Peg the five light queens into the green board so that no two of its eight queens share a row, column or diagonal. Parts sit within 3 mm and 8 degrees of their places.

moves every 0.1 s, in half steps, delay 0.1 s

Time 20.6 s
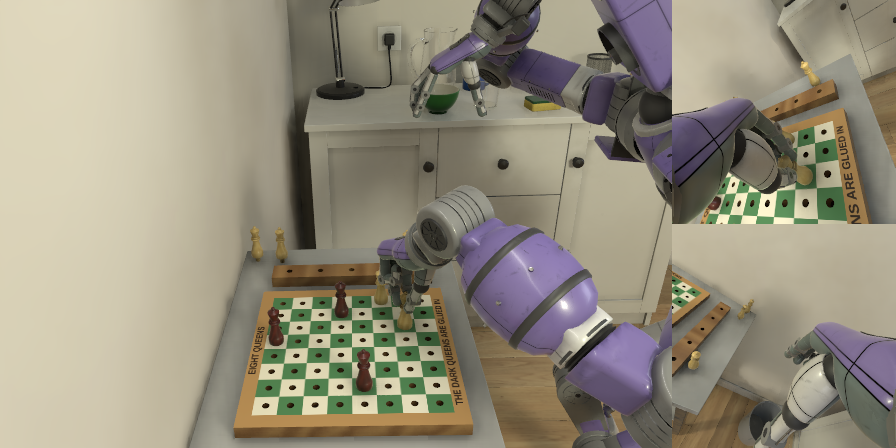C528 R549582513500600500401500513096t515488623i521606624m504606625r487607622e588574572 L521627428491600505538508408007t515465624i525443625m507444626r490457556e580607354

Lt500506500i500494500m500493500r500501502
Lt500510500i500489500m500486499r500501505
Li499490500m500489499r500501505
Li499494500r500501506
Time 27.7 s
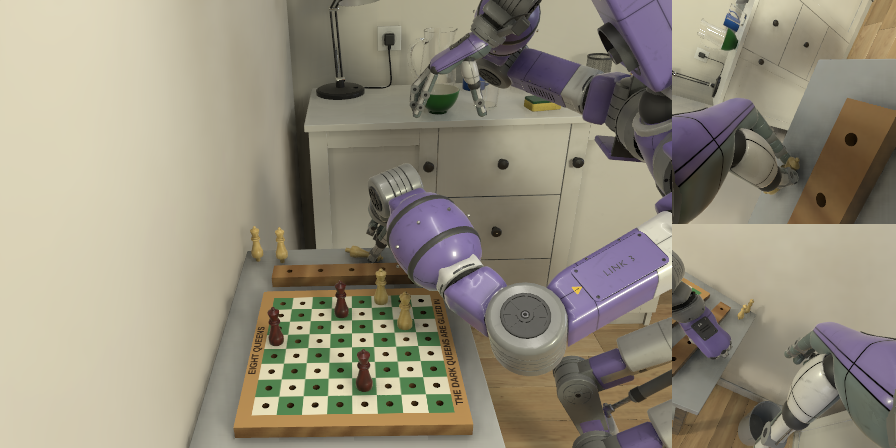C528 R549582513500600500401500513096t515488623i521606624m504606625r487607622e588574572 L513640485461591516463501407002t515466625i516442627m506457574r490460566e555616395

Li502511496m500500497r500500497
Lt502488496m500500497r500500497
Lm500500497r500500497
Lm500500497r500500497
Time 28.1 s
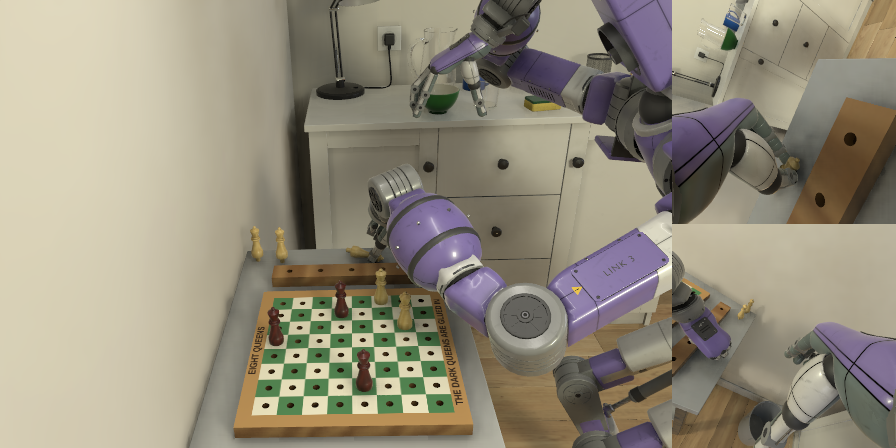C528 R549582513500600500401500513096t515488623i521606624m504606625r487607622e588574572 L513640485461591516463500407001t515465624i516443626m506456570r490460562e555616395

Lt501491498i501509497m500500497r500499497
L500490500502498498500t501495499i501506498m500500497
L498470498503494494500t501494499m500500497r500499499
L495450493508488487500i501505498m500500499
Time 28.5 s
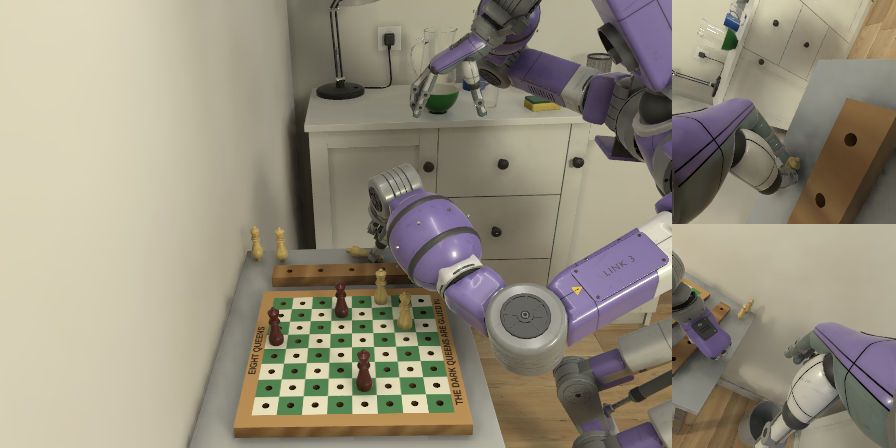C528 R549582513500600500401500513096t515488623i521606624m504606625r487607622e588574572 L513638485462591516464502407002t515466625i516443626m506456567r490459559e554615395

L492434485511482480500
L486430476512478474500
L484440470514478472500
L481452464516478473500
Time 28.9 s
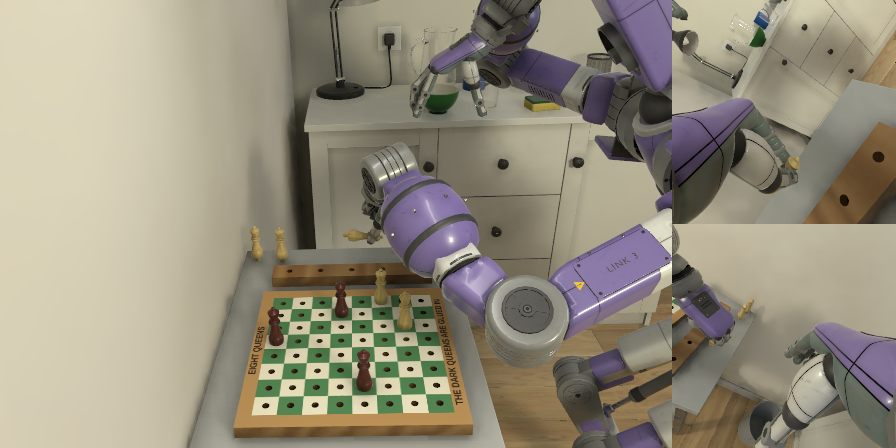C528 R549582513500600500401500513096t515488623i521606624m504606625r487607622e588574572 L512626482472594519476513404001t515466625i516443625m506456566r490458558e553611393

L480464458516478473500e506490471
L477472455514478474500
L477478451514476474500
L477484449514476474500
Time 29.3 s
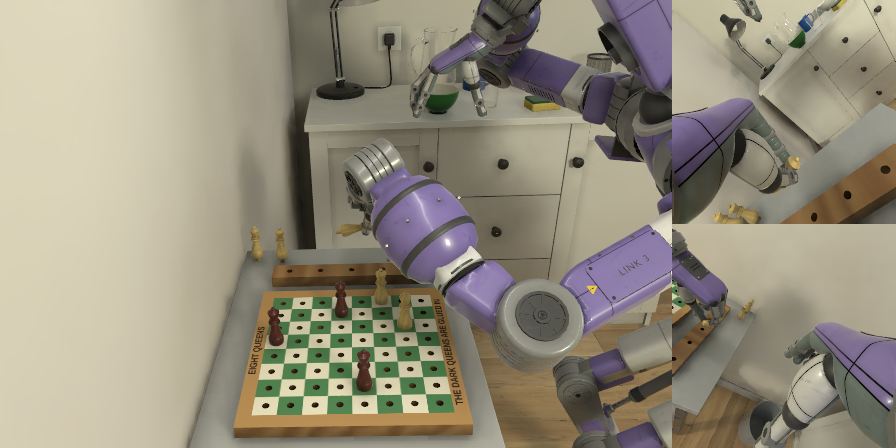C528 R549582513500600500401500513096t515488623i521606624m504606625r487607622e588574572 L508618473488595528497527404001t515466625i516443625m506456566r490458558e554609387

L474488447514478474500
L474492443514478472500
L474496443514478472500
L474496441514476474500
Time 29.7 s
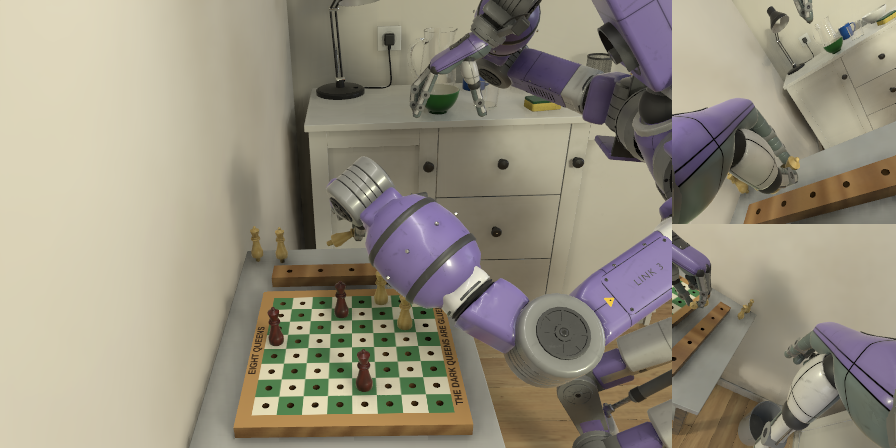C528 R549582513500600500401500513096t515488623i521606624m504606625r487607622e588574572 L503614460503592539523537410001t515466625i516443625m506456566r490458558e558611380

L474496443514476474500
L474494445514478474500
L474496443514478474500
L476496443514478474500e515496476
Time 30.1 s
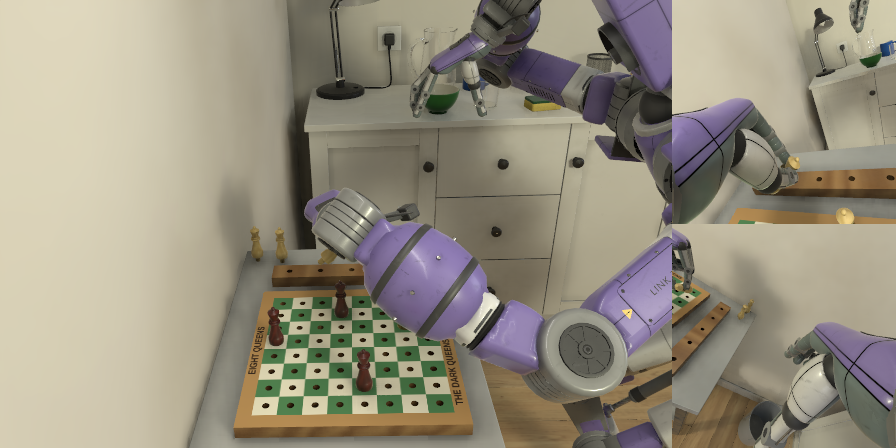C528 R549582513500600500401500513096t515488623i521606624m504606625r487607622e588574572 L498613450512586549543540419001t515466625i516443625m506456566r490458558e561611376

L476496441514476474500e514494474
L476496443514476474500
L476496443514478474500
L476496443516478473500
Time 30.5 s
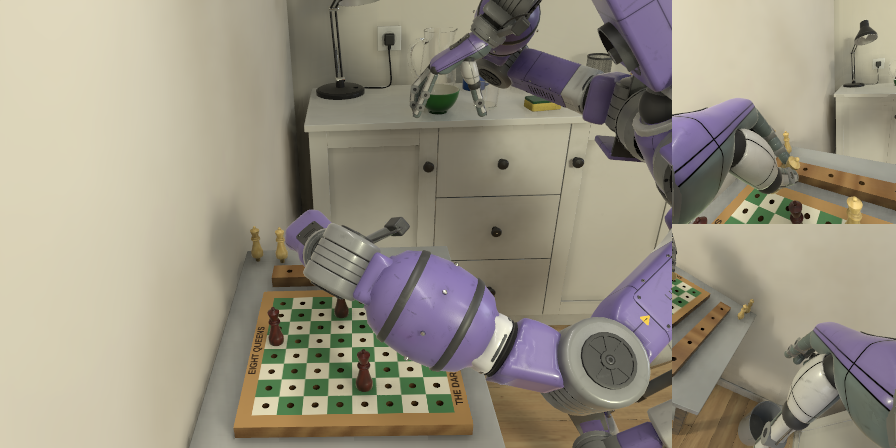C528 R549582513500600500401500513096t515488623i521606624m504606625r487607622e588574572 L494612437519577561564538433001t515466625i516443625m506456566r490458558e564611371

L476496443514476472500
L476496445514478474500
L476496445514478474500
L478500445514478474500
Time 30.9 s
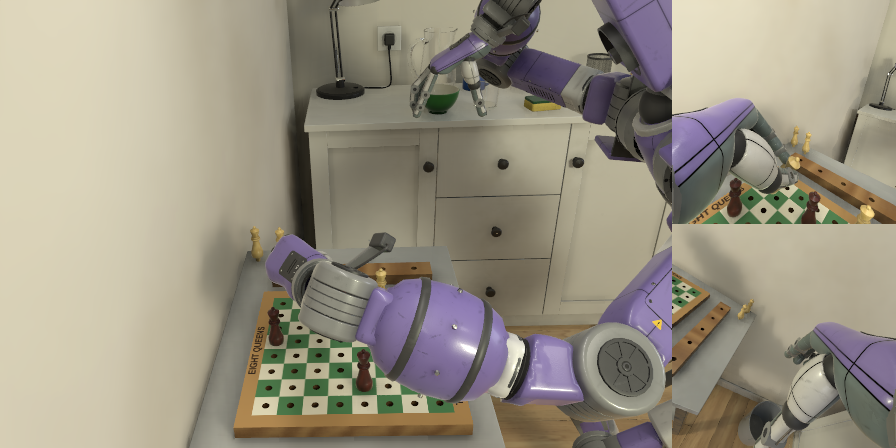C528 R549582513500600500401500513096t515488623i521606624m504606625r487607622e588574572 L488610425522564574581530450001t515466625i516443625m506456566r490458558e566610368

L478504445514476474500
L478510446514476474500
L481514448514478474500
L481526454514478474500
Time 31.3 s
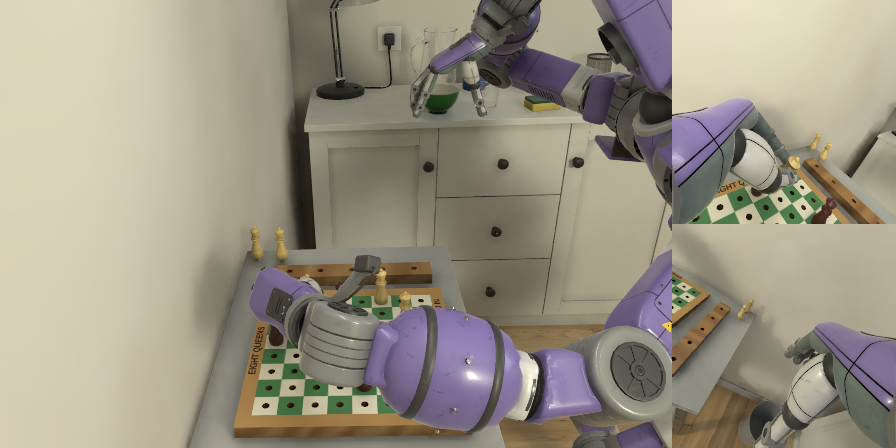C528 R549582513500600500401500513096t515488623i521606624m504606625r487607622e588574572 L483611412519549585594515470001t515466625i516443625m506456566r490458558e568610366

L484540458514478474500
L487546467511480478500e513510490
L494544483508486485500
L497532492505492491500
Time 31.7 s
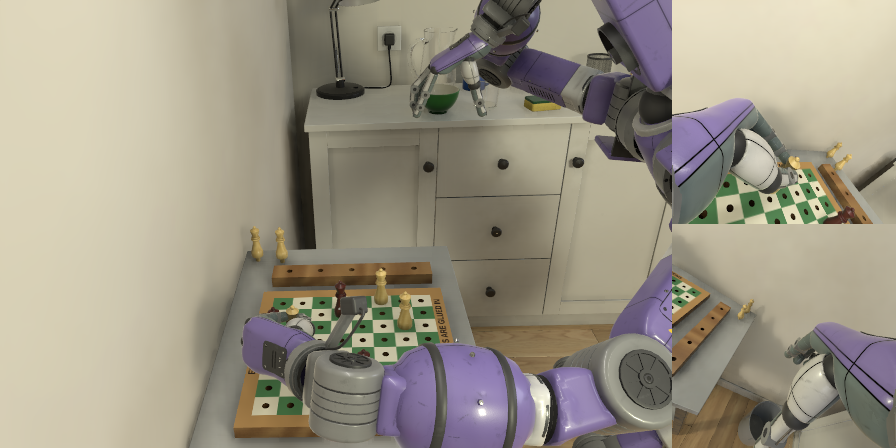C528 R549582513500600500401500513096t515488623i521606624m504606625r487607622e588574572 L480618405514538591599502484001t515466625i516443625m506456566r490458558e570611364

L500514498
L500502500
hold
hold
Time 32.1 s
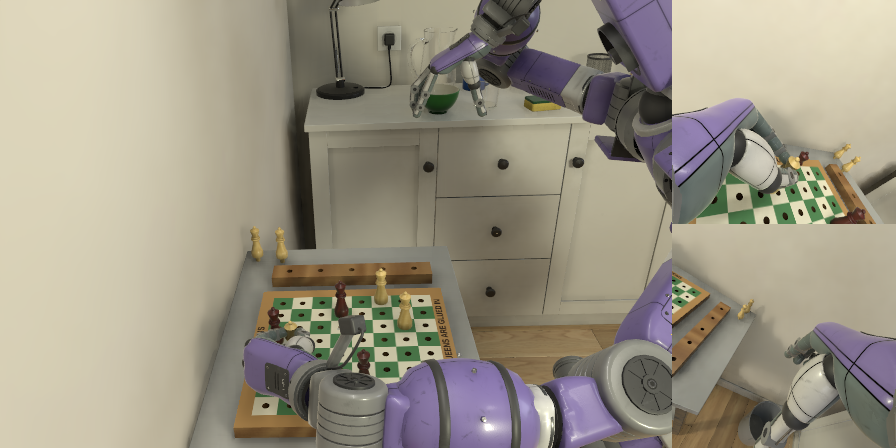C528 R549582513500600500401500513096t515488623i521606624m504606625r487607622e588574572 L480622404512535593599498488001t515466625i516443625m506456566r490458558e571613364

L500510500
L500518500
L500518500
L500512500
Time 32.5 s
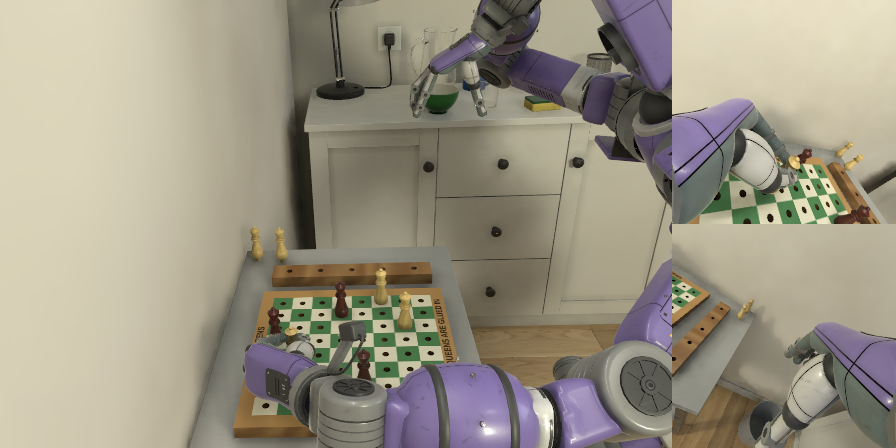C528 R549582513500600500401500513096t515488623i521606624m504606625r487607622e588574572 L480624404512535593599498488001t515466625i516443625m506456566r490458558e571613365

L500508500
hold
hold
hold
L500504500
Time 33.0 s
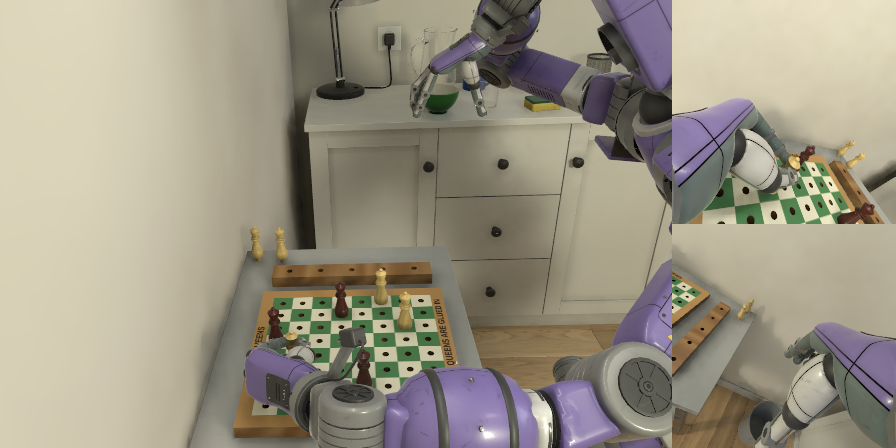C528 R549582513500600500401500513096t515488623i521606624m504606625r487607622e588574572 L480626403512535593599498488001t515466625i516443625m506456566r490458558e571614365

L500510500
L500512500
L500510500
hold
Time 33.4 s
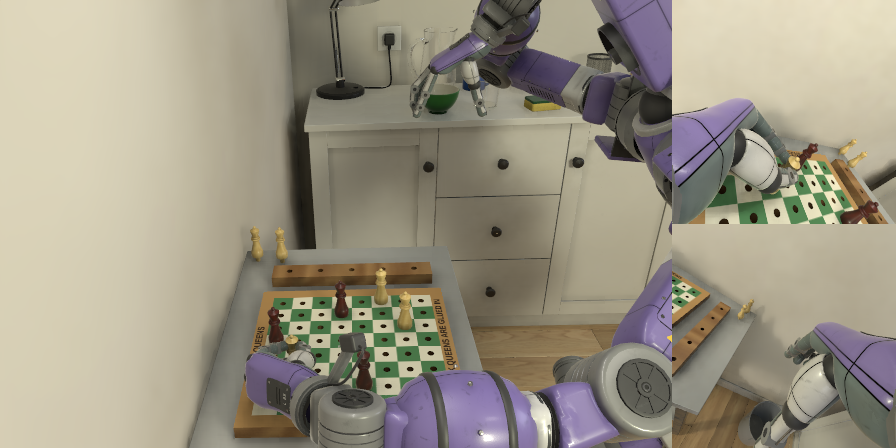C528 R549582513500600500401500513096t515488623i521606624m504606625r487607622e588574572 L480628403512535593599498487001t515466625i516443625m506456566r490458558e571615366

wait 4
L500502500
hold
hold
Lt500497499i500503500
Lt499500500i499500500
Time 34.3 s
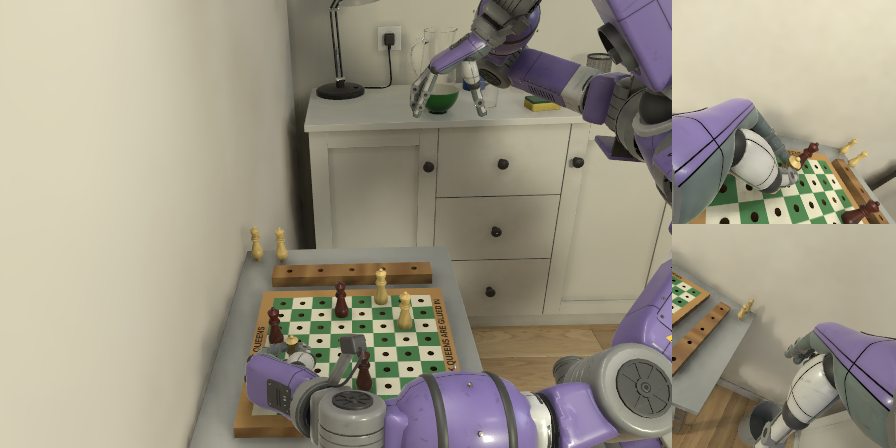C528 R549582513500600500401500513096t515488623i521606624m504606625r487607622e588574572 L480628404512535593599498488002t516466625i516443626m506456566r490458558e571615366

Lt500501500i500499500
Lt500502500i500498499
Lt500502500i500498500
Lt500503500i500497500
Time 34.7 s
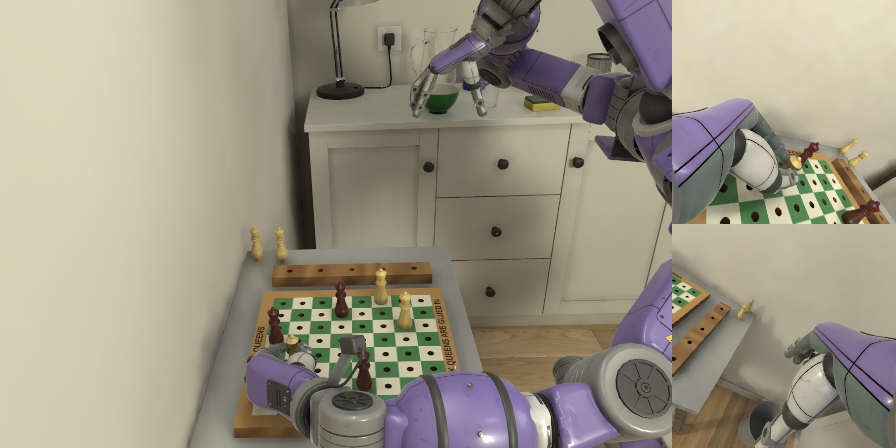C528 R549582513500600500401500513096t515488623i521606624m504606625r487607622e588574572 L480628403512535593599498488005t516468625i516441625m506456566r490458558e571615366

Lt500507500i500492500m500500502r500501503
Lt499508500i499490500m500501505r500501505
Lm500500505r500501505
Lm500500505r500500504
